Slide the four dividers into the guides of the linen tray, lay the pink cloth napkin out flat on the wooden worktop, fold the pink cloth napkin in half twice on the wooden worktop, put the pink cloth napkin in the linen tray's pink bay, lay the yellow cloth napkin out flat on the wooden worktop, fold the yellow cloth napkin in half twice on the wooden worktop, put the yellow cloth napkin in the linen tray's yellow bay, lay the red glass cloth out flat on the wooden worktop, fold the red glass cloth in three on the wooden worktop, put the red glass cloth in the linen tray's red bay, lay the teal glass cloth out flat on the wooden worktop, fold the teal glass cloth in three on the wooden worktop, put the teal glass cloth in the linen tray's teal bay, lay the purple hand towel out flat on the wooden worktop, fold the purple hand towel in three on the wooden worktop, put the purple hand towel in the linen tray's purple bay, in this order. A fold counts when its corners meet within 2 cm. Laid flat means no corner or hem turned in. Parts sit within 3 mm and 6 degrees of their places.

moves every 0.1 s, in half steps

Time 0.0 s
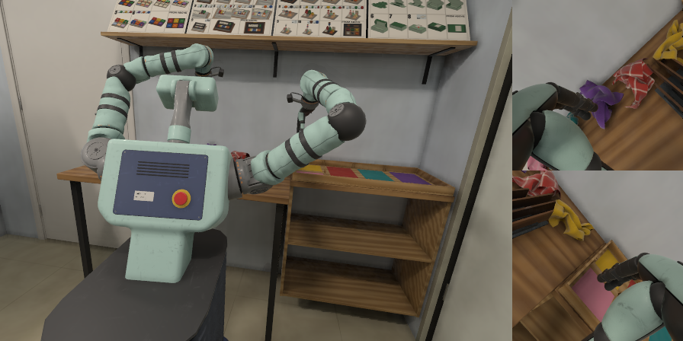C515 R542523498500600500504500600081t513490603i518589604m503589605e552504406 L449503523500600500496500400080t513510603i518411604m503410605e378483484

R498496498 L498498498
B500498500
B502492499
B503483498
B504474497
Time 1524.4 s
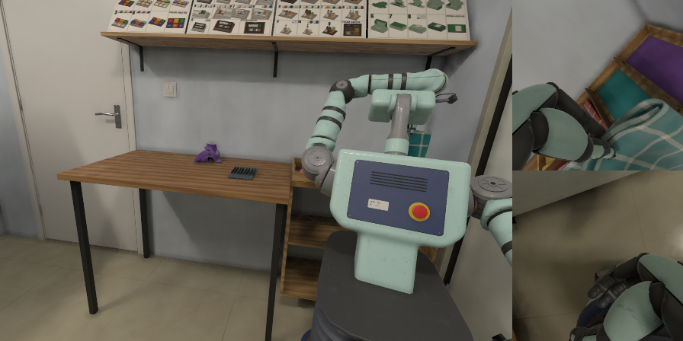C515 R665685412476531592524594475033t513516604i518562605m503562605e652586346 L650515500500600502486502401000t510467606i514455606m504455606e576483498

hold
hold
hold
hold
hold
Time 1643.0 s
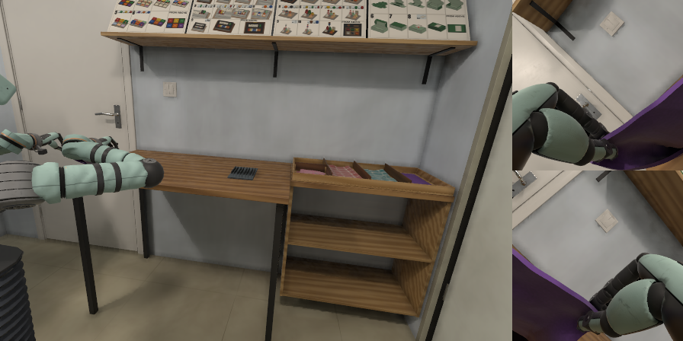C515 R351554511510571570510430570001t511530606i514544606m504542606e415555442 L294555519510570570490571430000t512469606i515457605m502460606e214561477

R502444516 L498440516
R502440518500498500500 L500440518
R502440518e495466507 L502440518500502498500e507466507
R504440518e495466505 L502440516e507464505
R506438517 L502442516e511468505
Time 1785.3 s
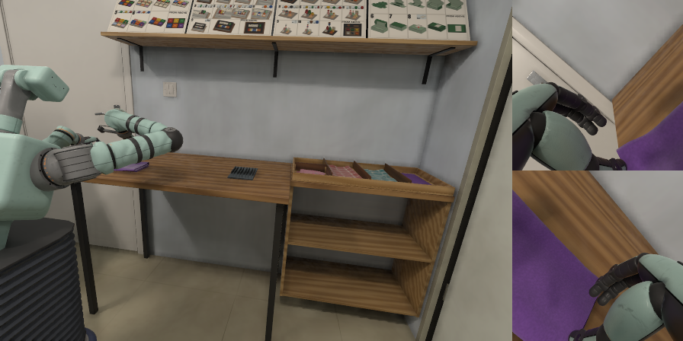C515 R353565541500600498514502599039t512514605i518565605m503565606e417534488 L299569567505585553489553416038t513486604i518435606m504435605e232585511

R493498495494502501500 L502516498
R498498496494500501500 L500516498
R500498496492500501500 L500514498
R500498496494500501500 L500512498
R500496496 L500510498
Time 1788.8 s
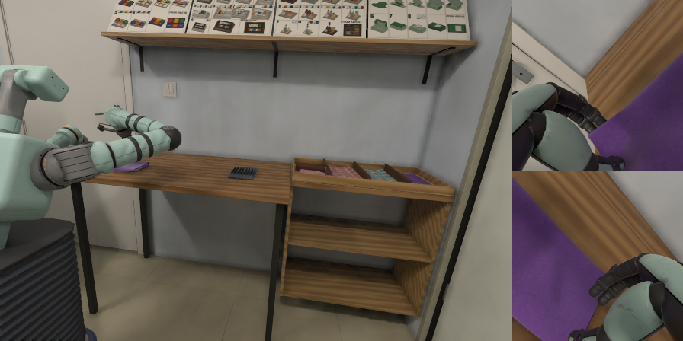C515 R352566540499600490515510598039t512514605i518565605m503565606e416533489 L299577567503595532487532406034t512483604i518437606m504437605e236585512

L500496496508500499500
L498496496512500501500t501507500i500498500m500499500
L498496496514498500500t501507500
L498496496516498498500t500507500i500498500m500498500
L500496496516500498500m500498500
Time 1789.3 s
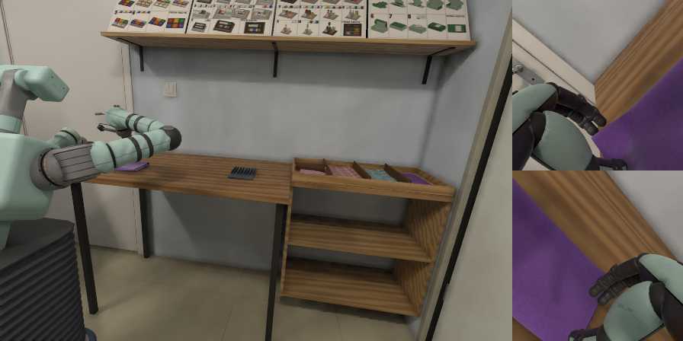C515 R352566540499600490515510598039t512514605i518565605m503565606e416533489 L299577567503591541488542410039t513487604i518435606m504436605e234586511

L500496496516500498500t500507501m500498500
L498498496516500498500
L498498496516500498500t500506500i500499500m500499500
L499496494516500498500t499506500
L499496494514500498500i500499500m500499500
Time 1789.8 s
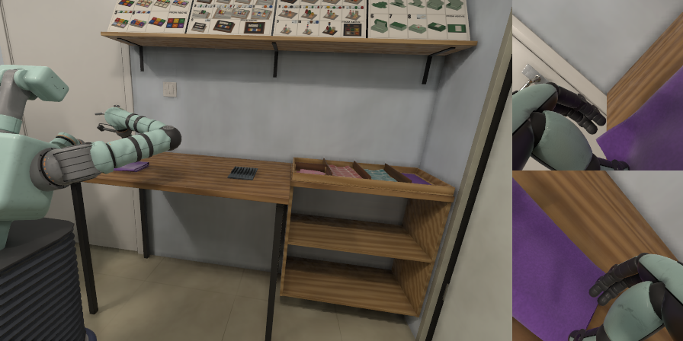C515 R352566540499600490515510598039t512514605i518565605m503565606e416533489 L299575567505584554489554417043t514489605i518434606m504433605e230588509

L500498496514500498500
L500498496516500498500t499503500i500501500m500501500
L499498494516500498500t499496499i500504499m500502499
L499500494516500500500t499498500i500502500m500502500
L499502494514500500500t500498500i500502500m500501500
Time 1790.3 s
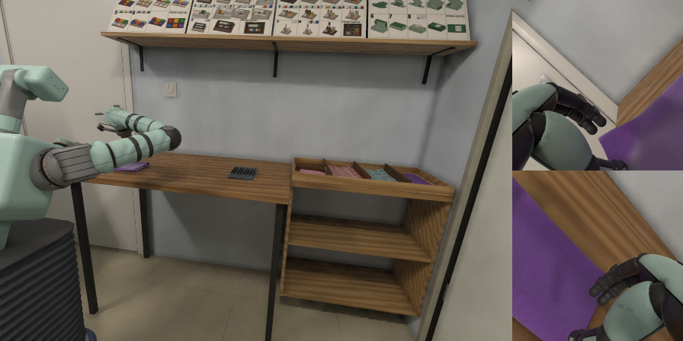C515 R352566540499600490515510598039t512514605i518565605m503565606e416533489 L299575566506576565490565424039t513487604i518436605m504435605e228590507

L499500494t500495500i500505500m500503500
L500500496500500500500t500499500i500501500m500501500
L500500498492500501500t500495499i500504499m500502499
L500500500486500502500t500501500i500499500m500501500e509494509
L500498500486500502500e509492509
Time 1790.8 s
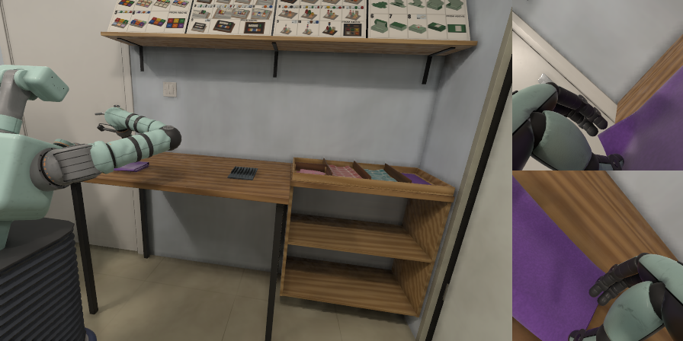C515 R352566540499600490515510598039t512514605i518565605m503565606e416533489 L299576565505578562490562422030t513481604i518439605m504437605e228590507

L500498500t499504501
L500498498498500500500
Lt499504501
hold
hold
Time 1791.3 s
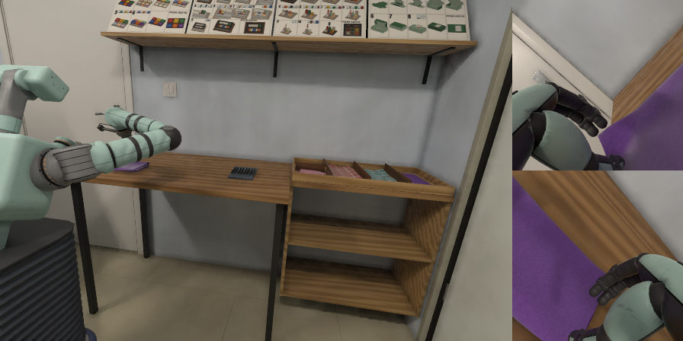C515 R352566540499600490515510598039t512514605i518565605m503565606e416533489 L299576566505580559490560420032t513482605i518438605m504437605e229589507

L502498500496502500500t499504500
L502498500492504501500
L502498500492504501500t500505500
L504498500492504501500
L504498498492504501500
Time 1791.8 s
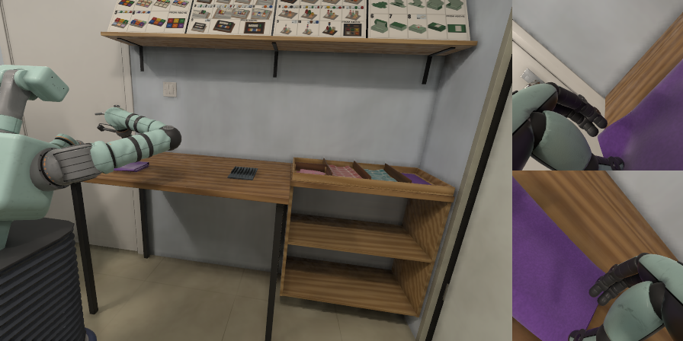C515 R352566540499600490515510598039t512514605i518565605m503565606e416533489 L299576566506584553486554417033t512484604i518438605m504437605e230588508

L502498498492504499500
L502500500490504499500t501504501
L502500502490502501500
L502498502490500501500
L502498500490500501500t502504500
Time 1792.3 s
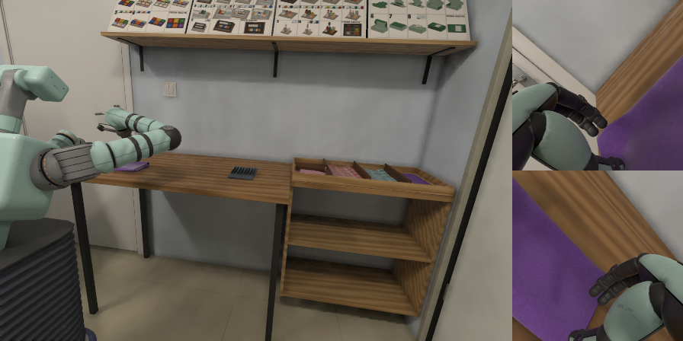C515 R352566540499600490515510598039t512514605i518565605m503565606e416533489 L300576566506589545484545412034t512484605i518438605m504437605e231587510

L502500500492500501500
L500500500492500501500
L500500500490500501500
L500500500490500501500t501501500i500501500
L502498500490500501500i500501500m500501500
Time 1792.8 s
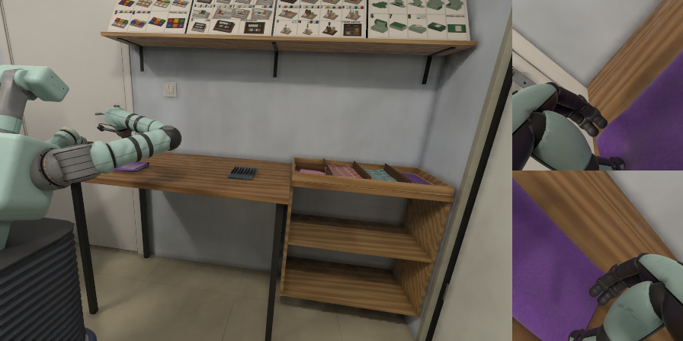C515 R352566540499600490515510598039t512514605i518565605m503565606e416533489 L300577566505593537484537409033t512484604i518438605m504437605e233586511

L502498500490500503500t501501501i500501500
L500500502492500501500i500499500
L500500502492500501500t502501501i500499500
hold
hold
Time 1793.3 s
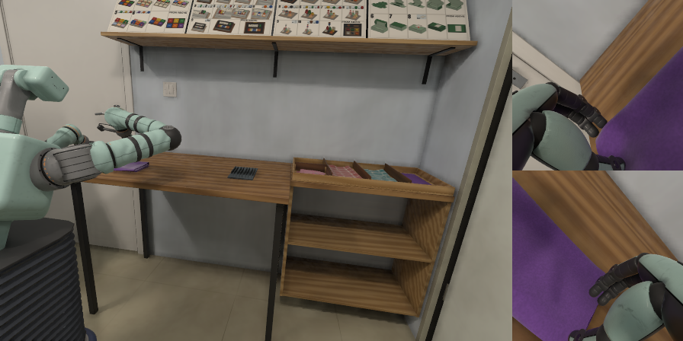C515 R352566540499600490515510598039t512514605i518565605m503565606e416533489 L300577567504595530483530406033t512484605i518438605m504438605e236585512

L500498498500500500500
L500498500494498501500
L500498500486498502500t502501500e507486509
L500496500484500502500i500501500
L498492500484500502500t501501499
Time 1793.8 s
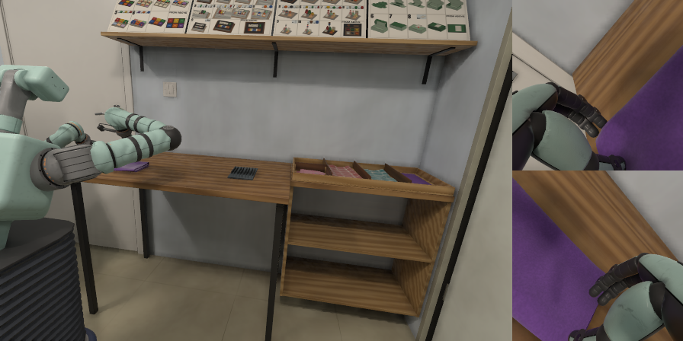C515 R352566540499600490515510598039t512514605i518565605m503565606e416533489 L300577567503598520483520404033t513483605i518438605m504438605e237582514

L498492500482498502500
L500492498482500502500
L500494498484500502500
L500492498484500502500t499500500
L500492500482498502500
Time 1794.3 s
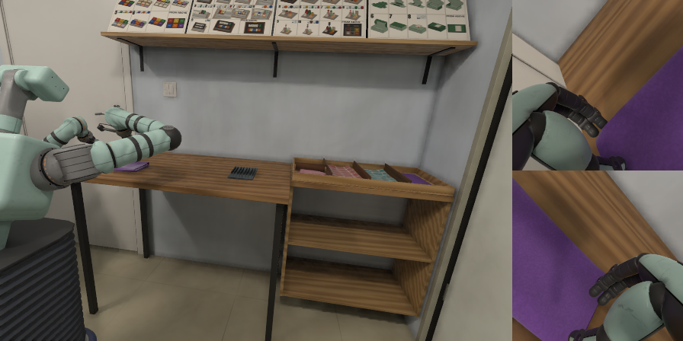C515 R352566540499600490515510598039t512514605i518565605m503565606e416533489 L300576567500600503483503401033t513484604i518439605m504438605e240577517

L500492500482498502500i500498500m500499500
L500492500484500502500
L500490502486500502500t500502500i500497500m500497500
L500488504488500501500m500498500
L500484502490500501500m500498500
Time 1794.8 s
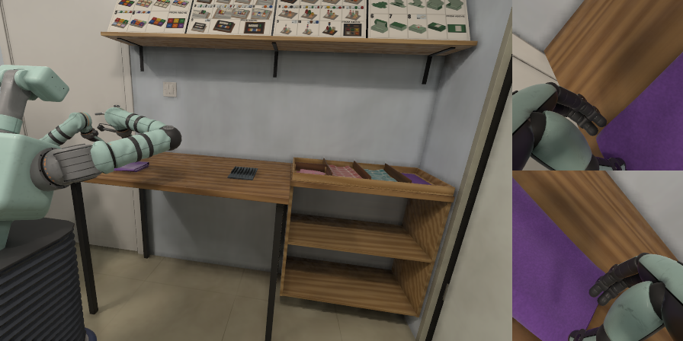C515 R352566540499600490515510598039t512514605i518565605m503565606e416533489 L300575568499599489484489402037t513485604i518436605m504436605e243571519

L498472498e511484507
L497462494504500500500t500501500i500499500
L497458492508500499500e495476505
L497460494508500499500e487468506
L497474494e492480503
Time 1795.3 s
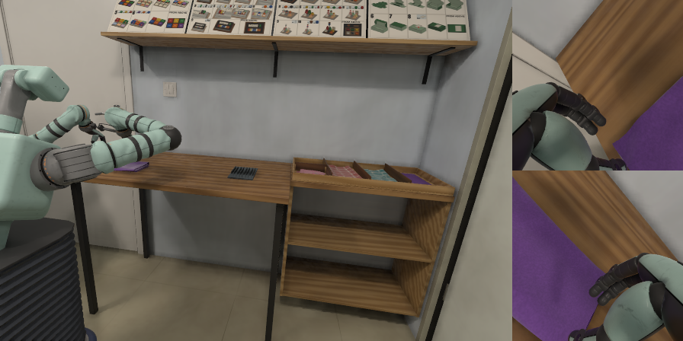C515 R352566540499600490515510598039t512514605i518565605m503565606e416533489 L299566567499600493484493402039t513486604i518435605m504435605e241563521

L500490496502500500500e500496502
L500496498
hold
hold
hold
hold
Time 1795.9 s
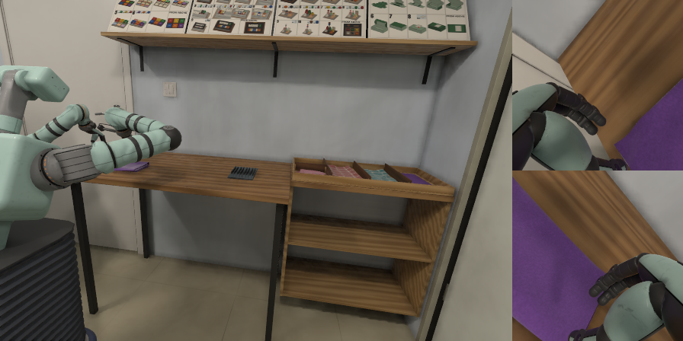C515 R352566540499600490515510598039t512514605i518565605m503565606e416533489 L300566567499600493484493402039t513486604i518435605m504435605e240562521

L499498492504500500500t500502500i500499500m500498500
L498498486510500499500t500503500i500497500m500497500
L498496480516500498500t500504500i500496500m500496500
L497496476522500495500i500498500m500498500
L497498476522500495500t500505500i500496500m500496500
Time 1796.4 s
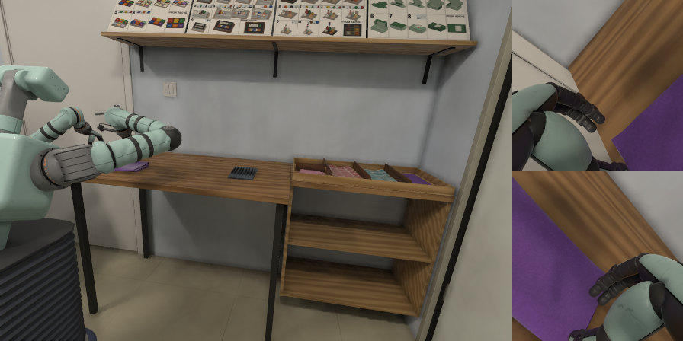C515 R352566540499600490515510598039t512514605i518565605m503565606e416533489 L299566564501600505484505401046t513490604i518431605m503431605e237566520

L497500476522498497500t500503500i500498500m500498500
L497500476522498497500t500505500i500495500m500495500
L497502478522500497500t500502500i500498500m500498500e492536487
L498508484520500498500t500504500i500496500m500496500e496540484
L499512488516500498500t500502500i500498500m500498500
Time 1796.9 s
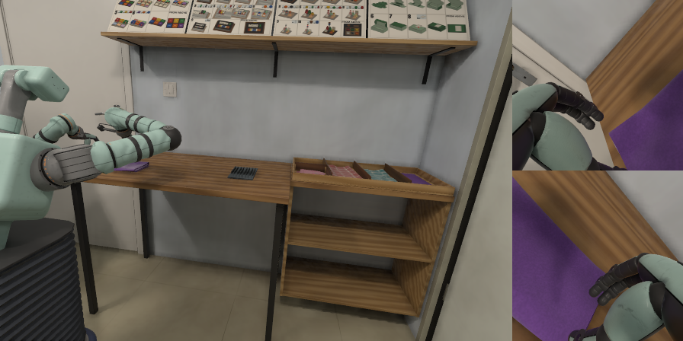C515 R352566540499600490515510598039t512514605i518565605m503565606e416533489 L299567560504596527485527405056t512495604i518426605m503426605e233574517

L499514492516500498500t500503500i500497500m500497500
L499514492516500498500
L499514492516500498500t500503500i500497500m500497500
L499512492516500498500i500498500m500498500
L499510492514500498500t500502500i500498500m500498500
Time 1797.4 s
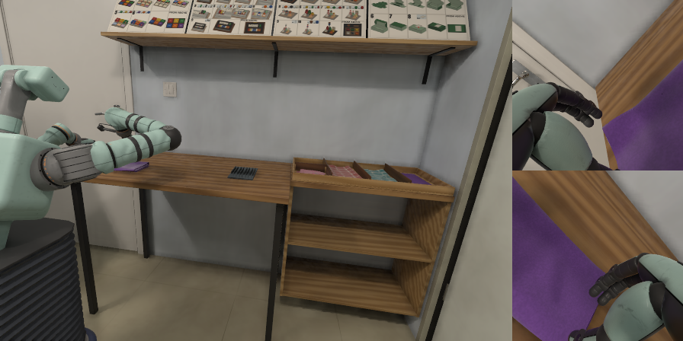C515 R352566540499600490515510598039t512514605i518565605m503565606e416533489 L298572559506591541486542410063t512499604i518423606m503423605e230581513

L501508494510500499500
L502504496
L500498496502500500500
hold
hold
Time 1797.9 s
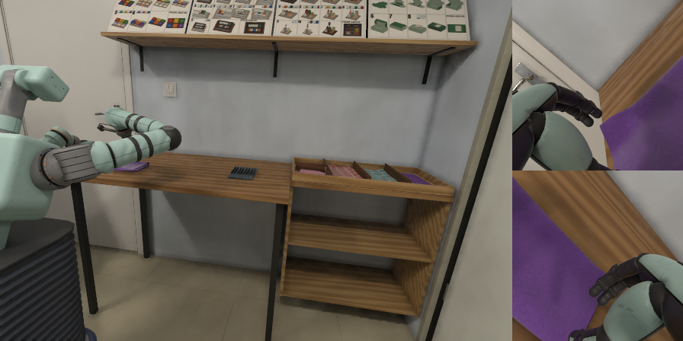C515 R352566540499600490515510598039t512514605i518565605m503565606e416533489 L298573558506589545486545412065t512499604i518422606m503422605e229582511

L500500500496500500500
L500502500492500501500
L500502498492500501500
L500500498494500501500i500501500m500501500
L500500500492500499500
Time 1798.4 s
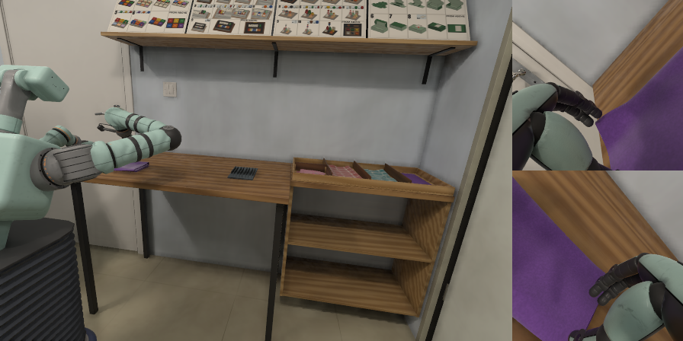C515 R352566540499600490515510598039t512514605i518565605m503565606e416533489 L298574558505592539486539409064t512499604i518422606m503422605e230582512

L500500500492500501500t500499500
L500500498492500501500
L500500498492500501500t501500501m500499500
L500500500492500501500i500499500
L498500502492498501500t501502500
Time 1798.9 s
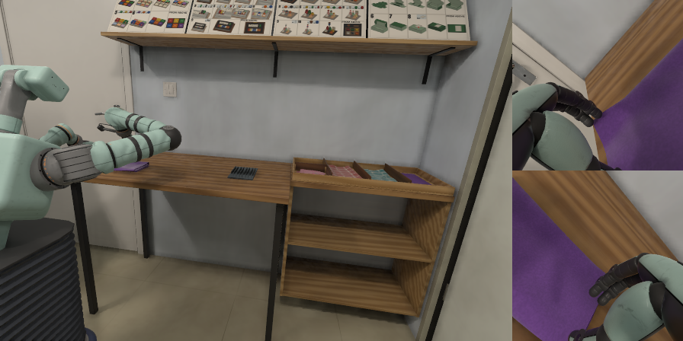C515 R352566540499600490515510598039t512514605i518565605m503565606e416533489 L298575559505595532485532407064t513499605i518422606m503422605e231581512

L500498502492498501500i500499500m500499500
L500498502490498501500t500503500i500498500m500498500
L500498502490500501500t500503500
L502498502492500501500t500504500i500498500m500498500
L500498502492498501500
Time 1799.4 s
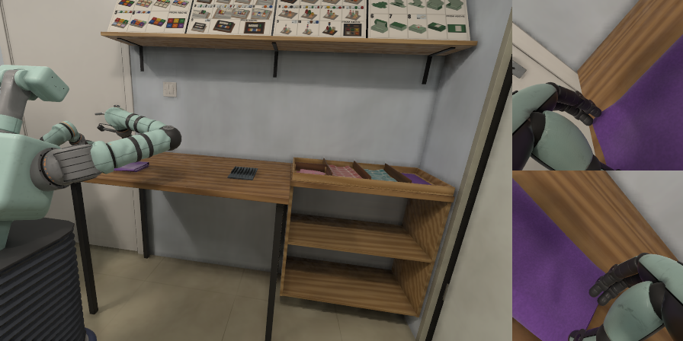C515 R352566540499600490515510598039t512514605i518565605m503565606e416533489 L299576560503597524486524404069t513502605i518420606m503420605e233580514

L498498502492498501500t500504500i500498500m500498500
L500498500492500501500
L500498500490500501500t500503499i500498500m500498500
L500500502490498501500
L500500502492498501500
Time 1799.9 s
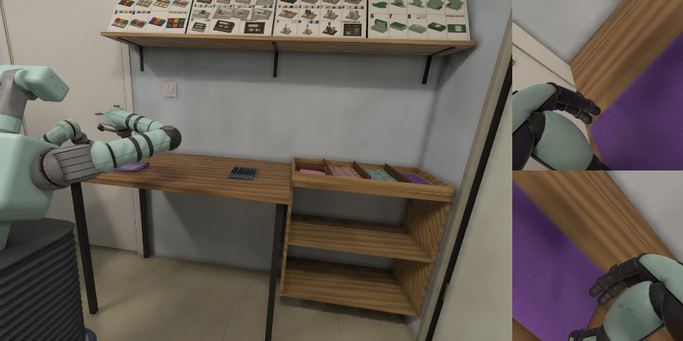C515 R352566540499600490515510598039t512514605i518565605m503565606e416533489 L299577561502599514487514402076t513506604i518417605m503417605e234578515

hold
hold
L500496496496500500500t500499500
L500498496494500501500
L500500498494500501500t500498501
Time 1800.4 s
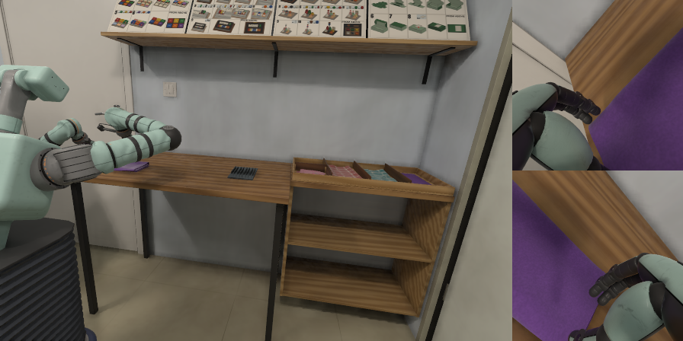C515 R352566540499600490515510598039t512514605i518565605m503565606e416533489 L299577561501600510487510401076t513506604i518417605m503417605e235576516

L500498500492500501500
L502498498492502503500
L502498498494502503500t500499500
hold
hold
hold
